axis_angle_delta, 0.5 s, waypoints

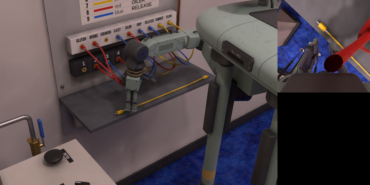R 502 273 850, 5 7 -100, 86 -52 0, 31. Base. Camera -605 657 1637, 80 -30 -53, -35 -94 -1

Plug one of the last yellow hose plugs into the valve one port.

position: 2.0 2.1 -0.6; rotation: 0.01 -0.01 1.00 33.7
base: 0.0 0.0 0.0
